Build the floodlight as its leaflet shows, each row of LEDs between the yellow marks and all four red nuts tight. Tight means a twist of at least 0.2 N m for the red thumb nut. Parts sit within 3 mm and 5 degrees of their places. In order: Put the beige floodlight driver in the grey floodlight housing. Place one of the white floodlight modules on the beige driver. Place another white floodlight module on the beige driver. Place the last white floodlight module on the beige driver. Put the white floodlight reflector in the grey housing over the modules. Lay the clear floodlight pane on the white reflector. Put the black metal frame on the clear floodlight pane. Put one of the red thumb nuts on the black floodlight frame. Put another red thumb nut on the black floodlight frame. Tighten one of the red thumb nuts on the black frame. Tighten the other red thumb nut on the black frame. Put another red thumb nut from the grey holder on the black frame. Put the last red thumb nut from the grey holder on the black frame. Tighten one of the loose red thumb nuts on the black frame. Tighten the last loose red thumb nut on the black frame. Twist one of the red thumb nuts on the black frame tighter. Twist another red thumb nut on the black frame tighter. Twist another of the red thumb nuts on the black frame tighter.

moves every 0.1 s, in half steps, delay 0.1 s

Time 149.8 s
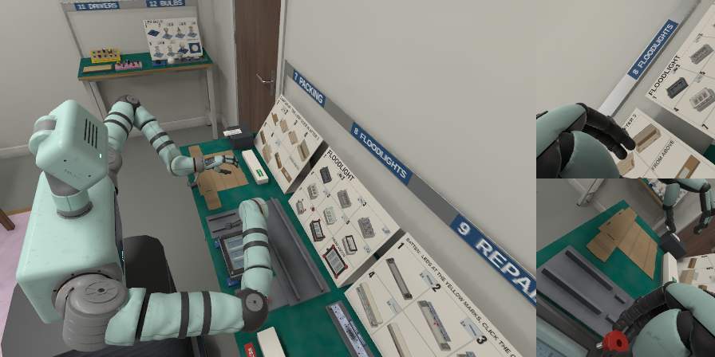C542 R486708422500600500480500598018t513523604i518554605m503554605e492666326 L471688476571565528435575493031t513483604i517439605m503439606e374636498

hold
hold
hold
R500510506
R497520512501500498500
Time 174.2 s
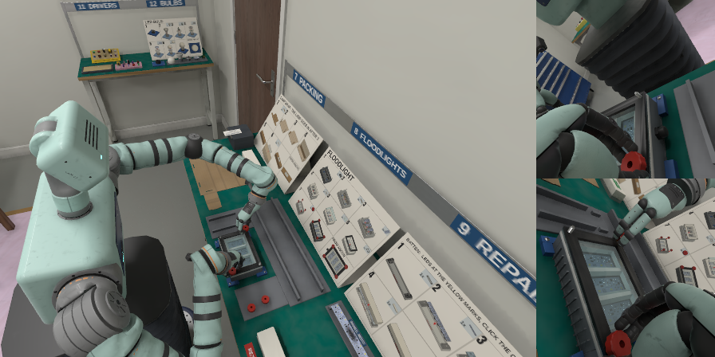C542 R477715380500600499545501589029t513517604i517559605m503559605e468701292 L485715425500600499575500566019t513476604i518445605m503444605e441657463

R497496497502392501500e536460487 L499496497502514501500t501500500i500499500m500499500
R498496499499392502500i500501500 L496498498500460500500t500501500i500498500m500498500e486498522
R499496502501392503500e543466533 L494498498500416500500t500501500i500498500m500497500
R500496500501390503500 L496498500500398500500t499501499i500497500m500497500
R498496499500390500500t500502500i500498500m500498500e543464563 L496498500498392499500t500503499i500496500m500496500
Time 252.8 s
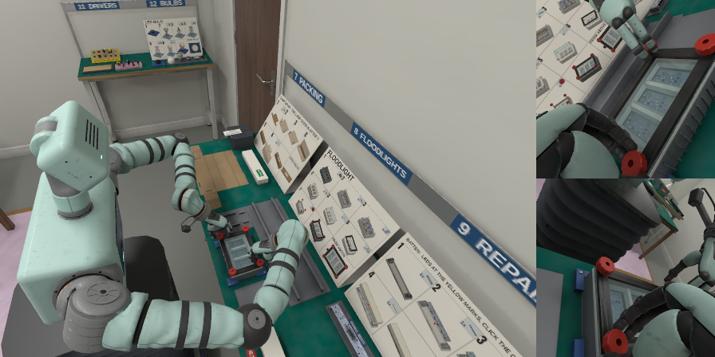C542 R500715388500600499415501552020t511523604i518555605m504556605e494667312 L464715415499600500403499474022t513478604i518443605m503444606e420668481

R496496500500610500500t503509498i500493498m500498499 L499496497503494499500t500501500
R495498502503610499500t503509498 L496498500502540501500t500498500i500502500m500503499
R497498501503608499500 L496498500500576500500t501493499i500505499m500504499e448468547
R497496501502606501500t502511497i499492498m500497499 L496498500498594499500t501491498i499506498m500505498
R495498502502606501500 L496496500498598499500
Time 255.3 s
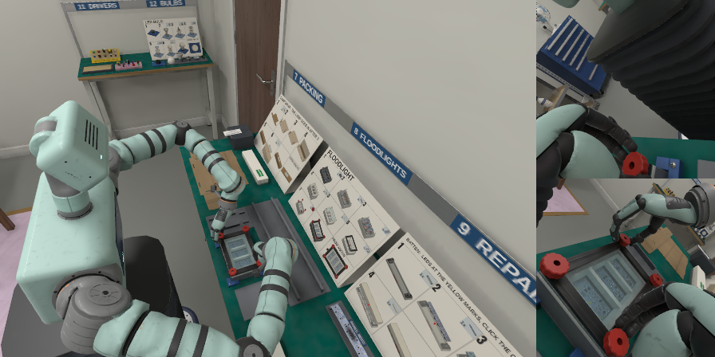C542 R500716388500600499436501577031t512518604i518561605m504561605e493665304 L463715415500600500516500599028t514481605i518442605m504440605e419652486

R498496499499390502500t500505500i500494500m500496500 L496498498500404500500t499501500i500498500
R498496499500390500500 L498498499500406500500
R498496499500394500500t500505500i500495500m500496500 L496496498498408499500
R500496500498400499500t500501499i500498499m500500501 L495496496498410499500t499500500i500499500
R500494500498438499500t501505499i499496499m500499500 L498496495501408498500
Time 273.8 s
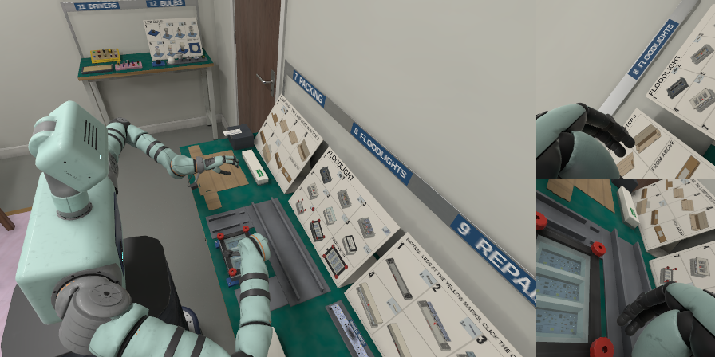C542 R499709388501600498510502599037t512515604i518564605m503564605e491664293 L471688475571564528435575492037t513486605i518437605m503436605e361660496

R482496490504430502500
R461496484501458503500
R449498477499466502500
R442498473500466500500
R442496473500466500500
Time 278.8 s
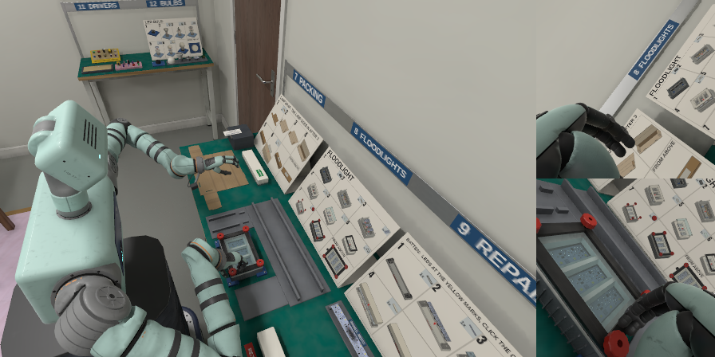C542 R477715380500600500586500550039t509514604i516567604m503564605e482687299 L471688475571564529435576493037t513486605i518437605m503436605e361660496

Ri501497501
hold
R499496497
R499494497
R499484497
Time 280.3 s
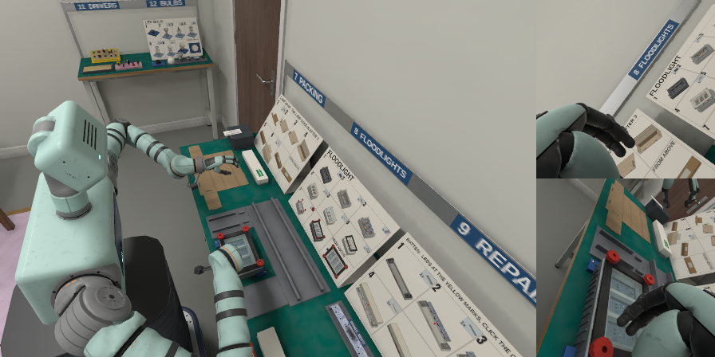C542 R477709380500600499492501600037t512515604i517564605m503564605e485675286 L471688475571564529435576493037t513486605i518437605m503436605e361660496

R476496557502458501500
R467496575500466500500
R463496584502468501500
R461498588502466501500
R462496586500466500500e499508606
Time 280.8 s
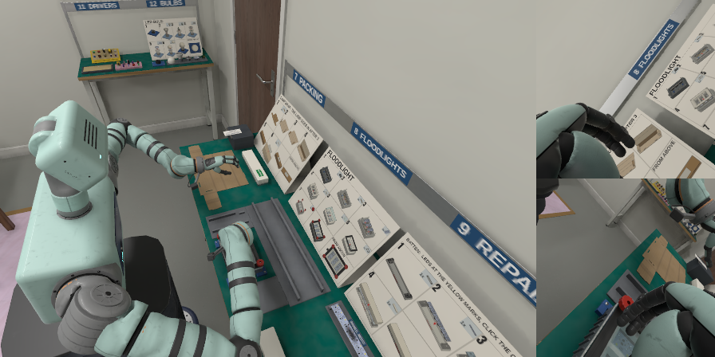C542 R469709401500600499456500590037t512515604i517564605m503564605e490676310 L471688475571564529435576493037t513486605i518437605m503436605e361660496

R465496574500470500500
R471496559503476499500
R484496532503486499500
hold
hold
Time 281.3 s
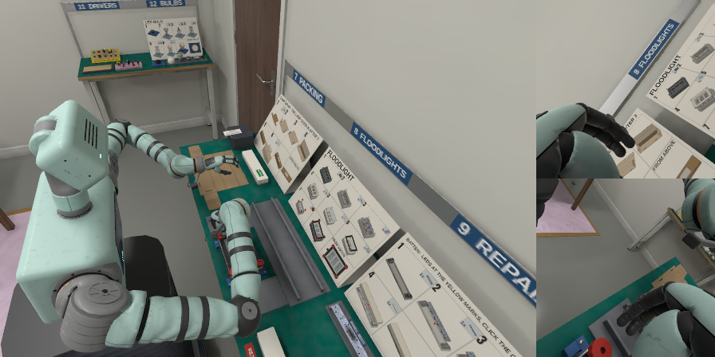C542 R463709415500600499440501580037t512515604i517564605m503564605e489676327 L471688475571564529435576493037t513486605i518437605m503436605e361660496

hold
R499498497
R498498499
R498506499t501502500i500498500
R499520497t501510499i500493499m501497500
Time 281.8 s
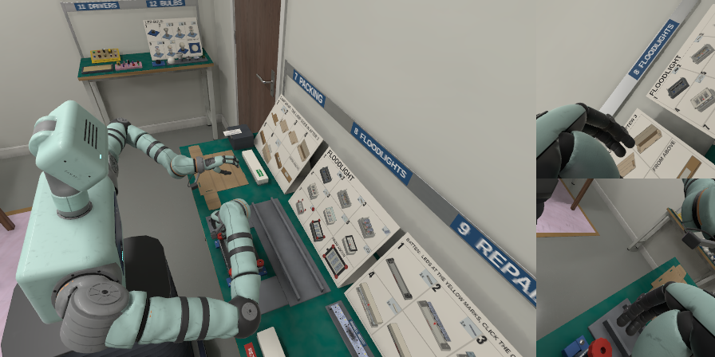C542 R463710415500600499441500580037t512515604i517564605m503564605e488677327 L471688475571564529435576493037t513486605i518437605m503436605e361660496

R500528496t501503500i500498500m501499500
R499526497t501511498i500493498m500496499
R499516497t500499500i500499500m500499500
R499504497502502501500t500505500i500494500m500493500
R498500499502504501500t499496501i500493501m500489501
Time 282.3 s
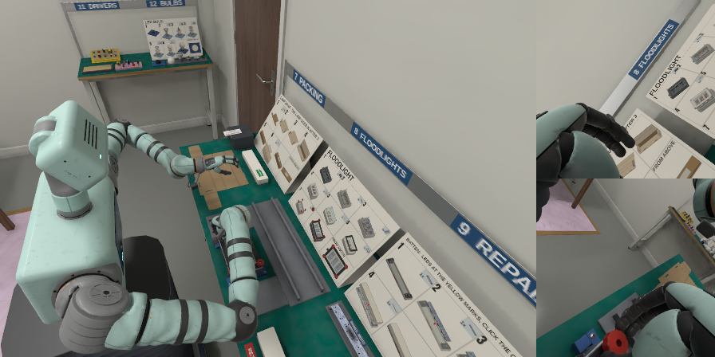C542 R463715415500600500441500581025t513521604i517557605m503561605e487680326 L471688475571564529435576493037t513486605i518437605m503436605e361660496

Rt500504500i500498500m500497500
R499498497501502498500t502519494i500491497m500498498
R499498497500504500500t504534485i499483492m500496496
R499496497500518500500t504536481i499479490m500493496
R498496499500544500500t505537480i499476489m500490496
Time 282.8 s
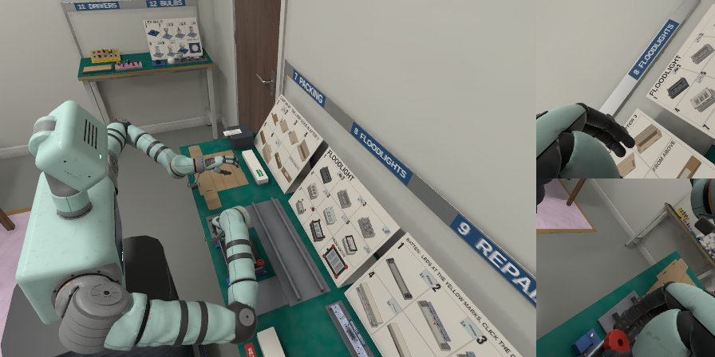C542 R463716414500600500447500585017t512525603i516555605m503555603e486681324 L471688475571564529435576493037t513486605i518437605m503436605e361660496

R497496501500568500500t505536482e494516482
R499496502500584500500
R499496502500592500500t507536481e483526504
R501496503501596498500
R502496501501596498500
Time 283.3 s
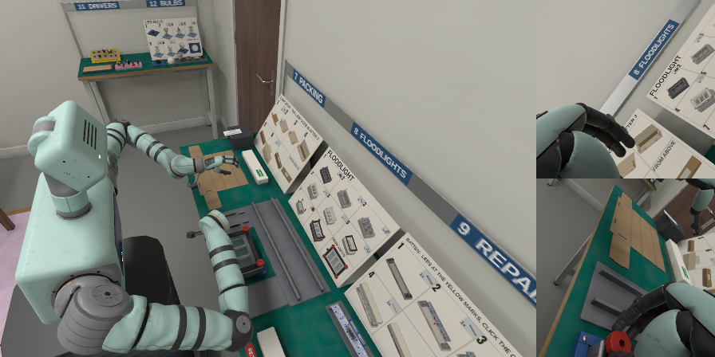C542 R463716415500600499523501597016t506525603i519552604m503555604e483687324 L471688475571564529435576493037t513486605i518437605m503436605e361660496

R502496501501596498500t513536481i498479490m501488496e458538548
R504496500501592498500
R505496498501584498500t518536481m501487495e453532556
R503496497499560497500e473510545
R505496493499528497500t519537480
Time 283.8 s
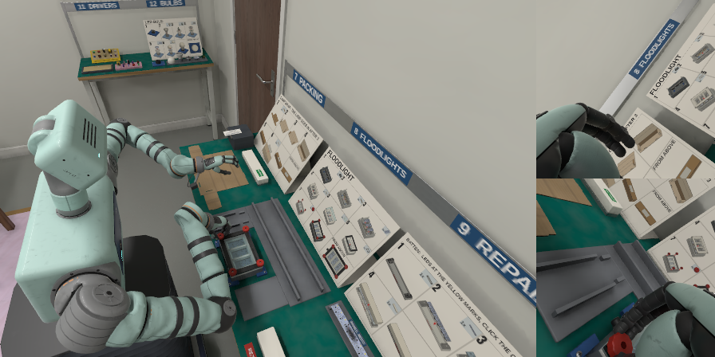C542 R463716416500600500584500554016t504525603i516552604m503556604e472695338 L471688476571564529435576492037t513486605i518437605m503436605e361660496

hold
hold
hold
Rt511521493i500489496m500493498
Rt499500500i500499500m500499500e512488503
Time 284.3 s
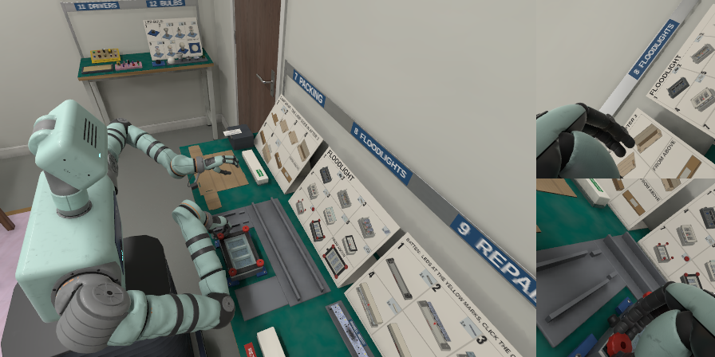C542 R463716416500600500586500551017t506525603i516552604m503556604e472695338 L471688475571564529435576493037t513486605i518437605m503436605e361660496

Rt499499500i500501500m500501500
Rt499499500i499501500m500502500
Rt500499500i499502500m500503500
Rt500498499i499502500m500503500
Rt503490500i500509500m500508500
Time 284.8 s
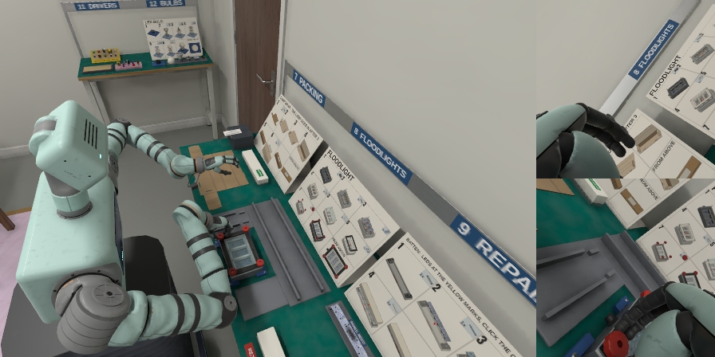C542 R464715415500600500586500550023t505522604i516556605m503559605e473693338 L471688475571564529435576493037t513486605i518437605m503436605e361660496

Rt506491500i501511500m500506500
Rt506494501i501509500m500504500
Ri501502500
Rt503501500m500499500e506492502
Rt502501500e512486503
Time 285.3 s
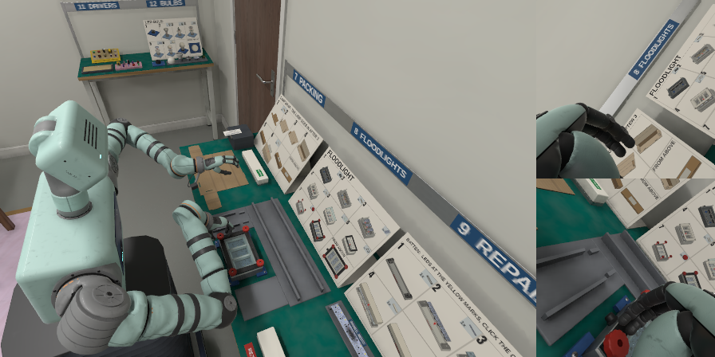C542 R463716415500600500586500551038t511514604i517565605m503564605e474693338 L471688475571564529435576493037t513486605i518437605m503436605e361660496

hold
hold
R499488497e509486504
R499476497e520468508
R499470497e521466511
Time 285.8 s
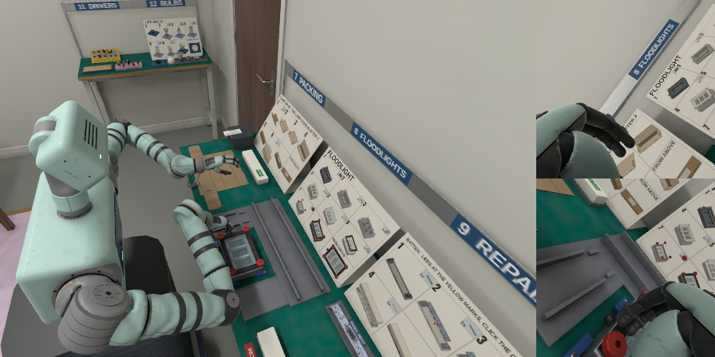C542 R463713415500600500586500551037t512515604i517564605m503564605e477689339 L471688475571564529435576493037t513486605i518437605m503436605e361660496

R499468497e513476510
R499474497500476500500
R499488497499434502500
R499496497499406502500
R499496497502396501500
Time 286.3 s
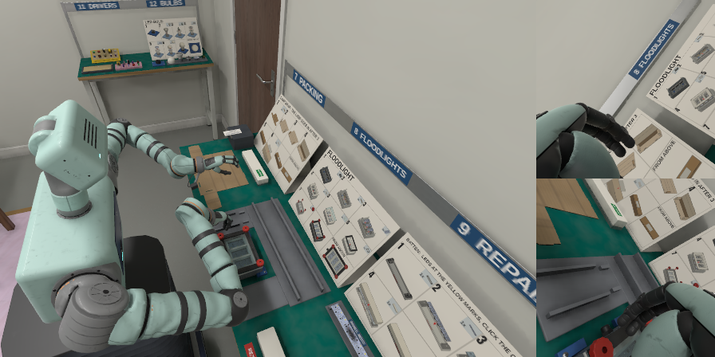C542 R463709415500600499557501582037t512515604i517564605m503564605e484683332 L471688475571564529435576493037t513486605i518437605m503436605e361660496

R499496497502394501500
R501496498502394501500
R512496503504414502500
R528496510503446503500
R544496514501464503500
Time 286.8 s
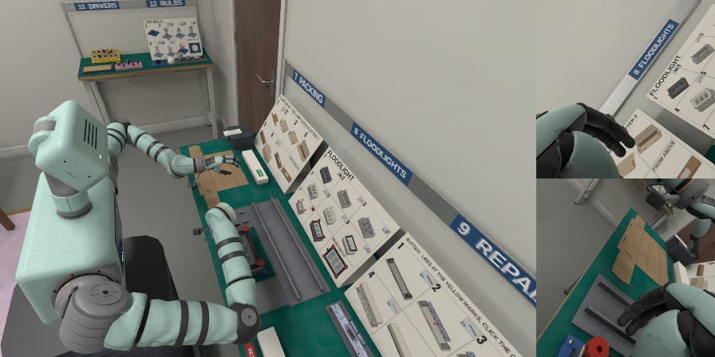C542 R466709417500600500478500597037t512515604i517564605m503564605e489677324 L471688475571564529435576493037t513486605i518437605m503436605e361660496

R551498517502468501500
R555496519500466500500e497494527
R557496519500466500500
R552498520501468498500
R543498516501472498500
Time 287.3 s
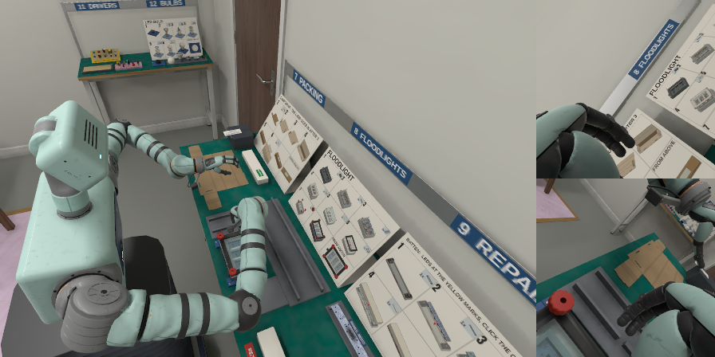C542 R482709422499600500448500585037t512515604i517564605m503564605e488674332 L471688475571564529435576493037t513486605i518437605m503436605e361660496

R528496510501482498500
R512496503501492498500
hold
hold
hold
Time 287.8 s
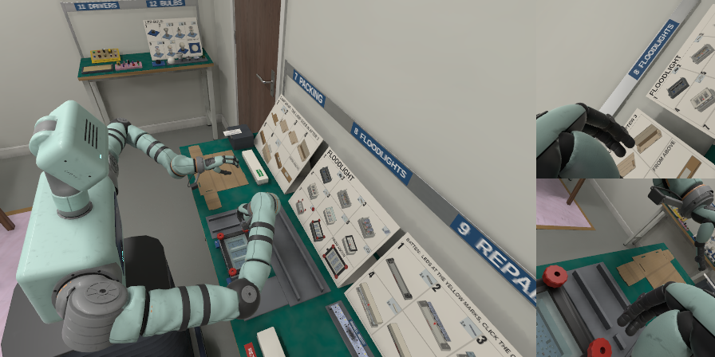C542 R486709424500600500441500580037t512515604i517564605m503564605e488672336 L471688475571564529435576493037t513486605i518437605m503436605e361660496

hold
R500514496t500502500i500499500
R500528496t501513498i500492499m500496499
R500528496t500503500i500498500m500499500
R499520497t501512498i500492499m500495500
R499510497t500498501i501500501m500500501
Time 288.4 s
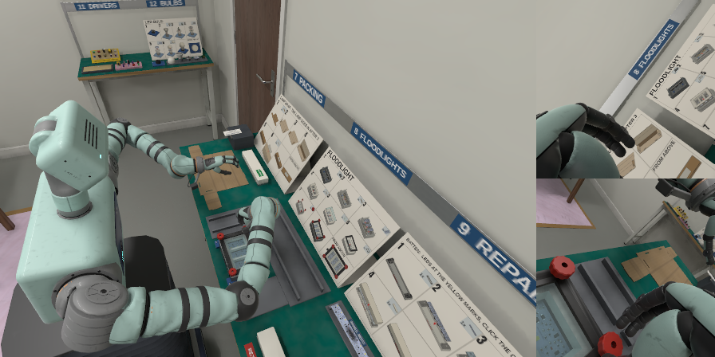C542 R486715423500600500441500581027t513521603i517560605m503562604e487676335 L471688475571564529435576493037t513486605i518437605m503436605e361660496

R499500497501502498500t500500501i501494501m500494501
R496498498500504500500t499495501m500490500
R496498498500504500500i500495500m500495500
R499496497i500499499m500494499
R500496496502508501500t501513497i499491497m500497498
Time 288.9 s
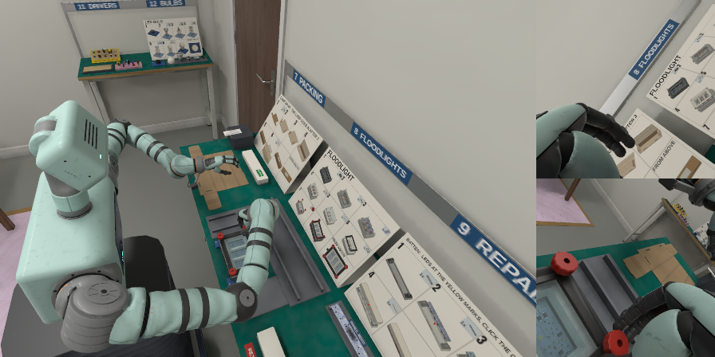C542 R486716424500600500443500582023t513519604i518555606m503554606e486676335 L471688475571564529435576493037t513486605i518437605m503436605e361660496

R500496496502532501500t503528491i499482493m501491496
R502498496500556500500t505539482i498474488m501487494
R501496498500576500500m501487494
R499496497500588500500i497474488m500486494e501508477
R499496497500594500500
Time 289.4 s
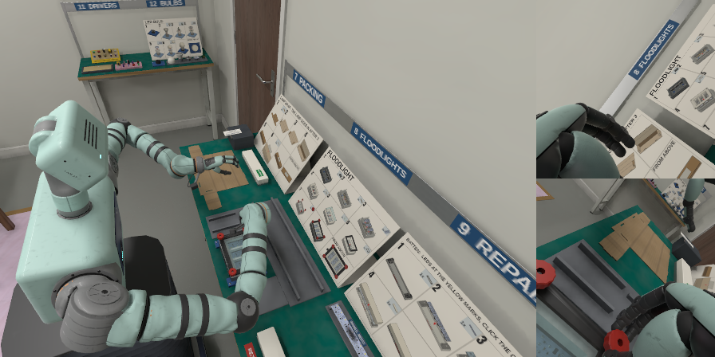C542 R486716424500600500487500599016t512524604i520552605m504554605e488678328 L471688475571564529435576493037t513486605i518437605m503436605e361660496

R501498498501596498500t507535482m500485493
R501498498501594498500
R501496498500592500500
R503496497500586500500t509532484i497477489m502487494
R502496496501574498500t510531486i497479490
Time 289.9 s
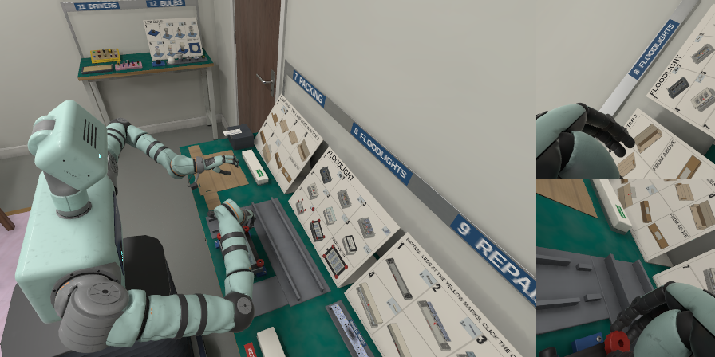C542 R485716424500600500569501572015t508524603i520551605m502553605e483683335 L471688475571564529435576493037t513486605i518437605m503436605e361660496

R502496496501544498500t511529487i497480491m502488495
R502496494500516500500i499481491m501488495
Rt513528488i499482492m501489495
hold
Rt510522493i501486495m500492497
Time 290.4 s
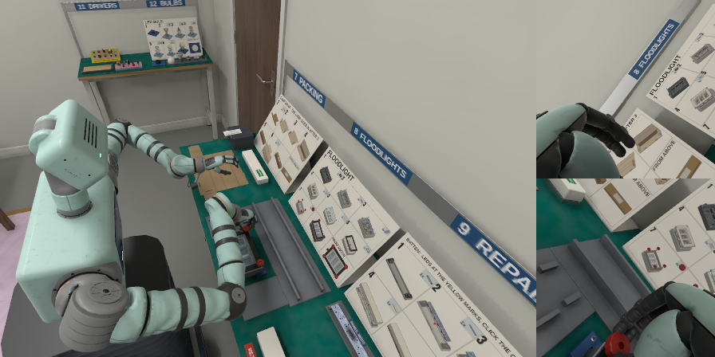C542 R486716425500600500586500551017t508523604i515552605m503554605e480684339 L471688475571564529435576493037t513486605i518437605m503436605e361660496

Rt502508498i501494498m500497499
Rt498500500i501500500m500501500
Rt498499500i499501500m500502500
Rt499499500i499501500m500502500
Rt500498500i499501500m500503500
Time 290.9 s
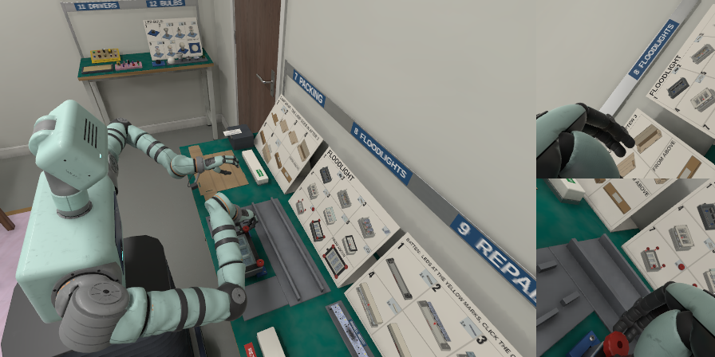C542 R486715424500600500586500550021t507521604i517554606m503555605e480684339 L471688475571564529435576493037t513486605i518437605m503436605e361660496

Rt501495499i500505499m500506500
R497498497t503492500i500510499m500509500
Rt504494500i501510499m500506500
Rt504497501i501506500
Ri501501501
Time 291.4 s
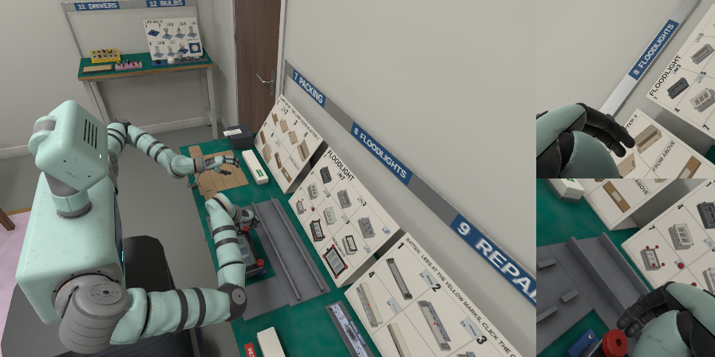C542 R486716424500600500586500550037t510514604i517564605m503564605e480684339 L471688475571564529435576493037t513486605i518437605m503436605e361660496

hold
Rt501501500
hold
R499494497
R499482497
R499472497
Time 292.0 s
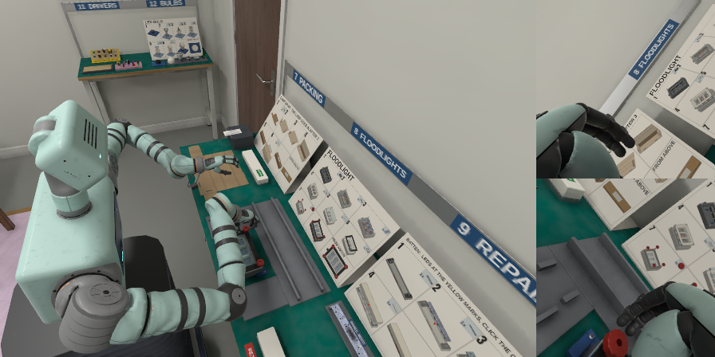C542 R486715424500600500586500551037t512515604i517564606m503564605e480684339 L471688475571564529435576493037t513486605i518437605m503436605e361660496

R499468497
R498470499
R498480499
hold
hold
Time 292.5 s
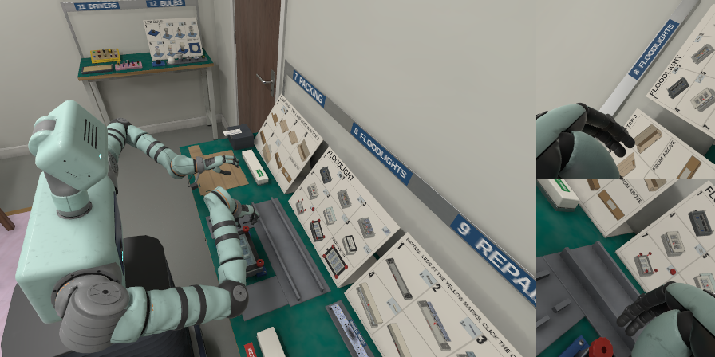C542 R486709424500600500586500551037t512515604i517564606m503564605e481682340 L471688475571564529435576493037t513486605i518437605m503436605e361660496

hold
hold
hold
R500498496
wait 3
R505484472502500496500
R514472445502500494500
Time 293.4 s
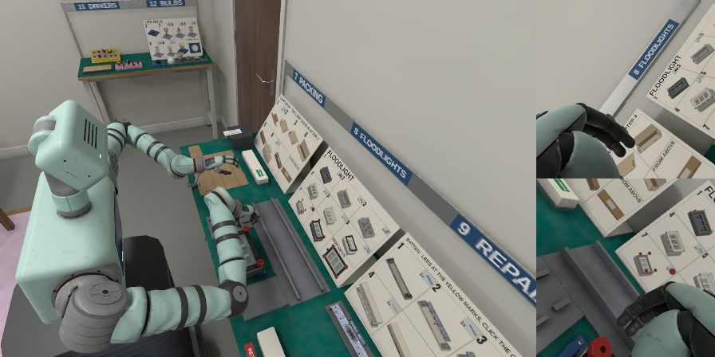C542 R486709423500600500586500551037t512515604i517564606m503564605e482682338 L471688475571564529435576493037t513486605i518437605m503436605e361660496

R523474423503500493500
R529480406504502491500
R530482398502502490500
R532482398502500490500
R532482398502500490500
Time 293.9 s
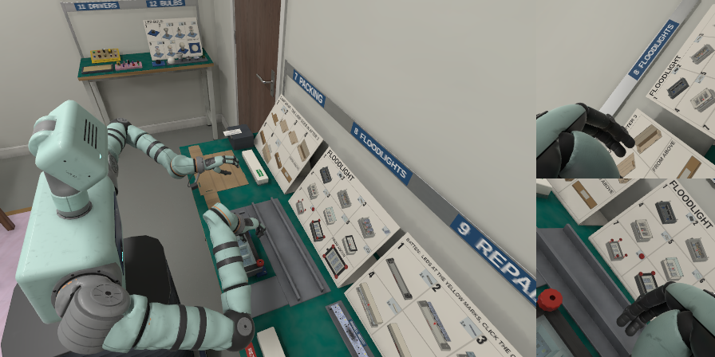C542 R494703400509600504586490550037t512515604i517564606m503564605e486684314 L471688475571564529435576493037t513486605i518437605m503436605e361660496

R532484398502502490500
R532484398504502491500
R530484398505502489500
R530484398503502488500
R531484400503500488500e466452384
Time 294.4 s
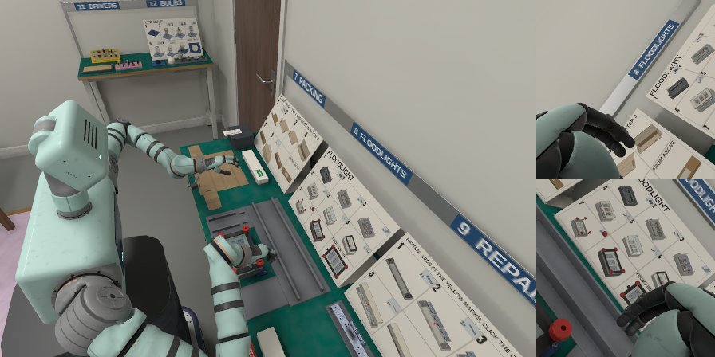C542 R503699372519598508585480548037t512515604i517564606m503564605e481679282 L471688475571564529435576493037t513486605i518437605m503436605e361660496

R534482408507500483500
R535480421509500478500
R533480442510500472500
R530482459512500466500
R529482467513498464500
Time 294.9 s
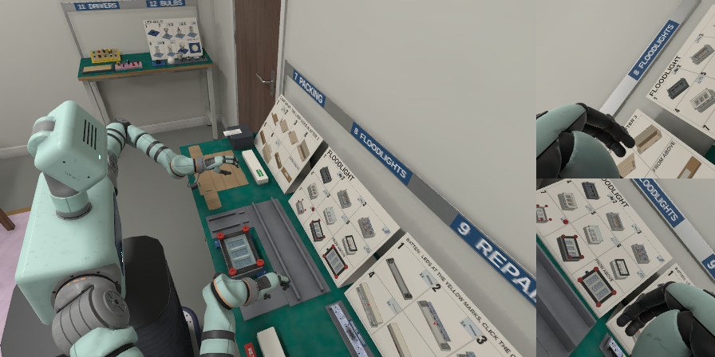C542 R513694351539591515578459546037t512515604i517564606m503564605e467668258 L471688475571564529435576493037t513486605i518437605m503436605e361660496

R530482469513498464500
R531484467515498465500
R531484467514500467500e462508476
R525486471511500470500
R520490478509500473500
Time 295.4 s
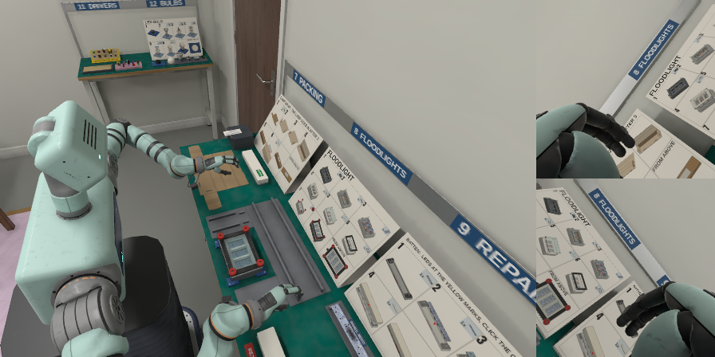C542 R522689342565571525559431541037t512515604i517564606m503564605e456669250 L471688475571564529435576493037t513486605i518437605m503436605e361660496

R512494488506500485500
R504496495
hold
hold
hold
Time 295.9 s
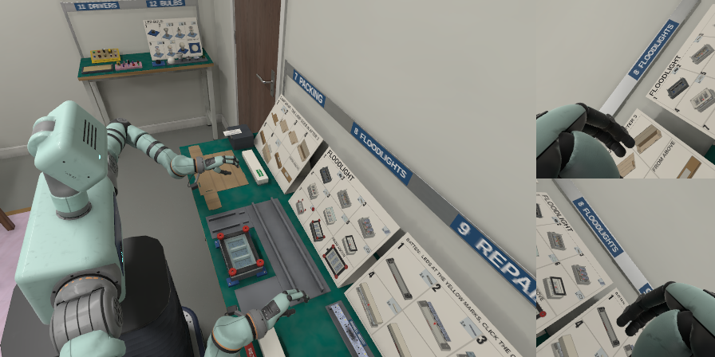C542 R524688340571565528553425539037t512515604i517564606m503564605e454671249 L471688475571564529435576493037t513486605i518437605m503436605e361660496

hold
hold
R497498501
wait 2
R498496499
hold
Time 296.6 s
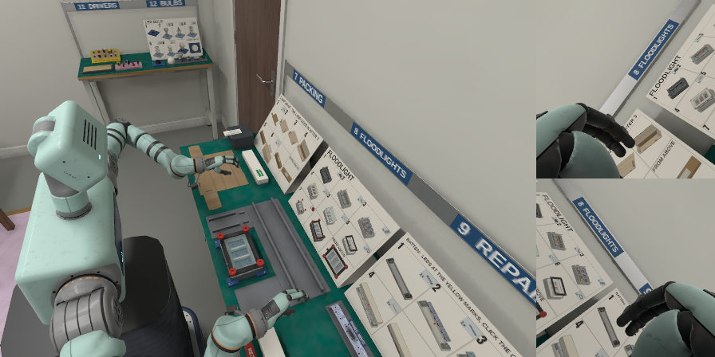C542 R524688341571565528553425539037t512515604i517564606m503564605e454671249 L471688475571564529435576493037t513486605i518437605m503436605e361660496

hold
hold
hold
hold
hold
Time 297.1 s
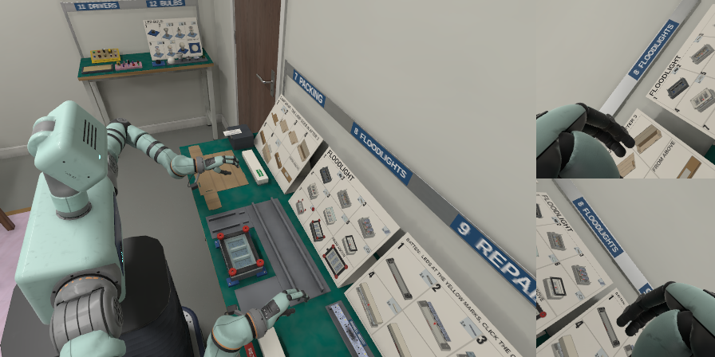C542 R524688341571565528553425539037t512515604i517564606m503564605e454671249 L471688475571564529435576493037t513486605i518437605m503436605e361660496

done
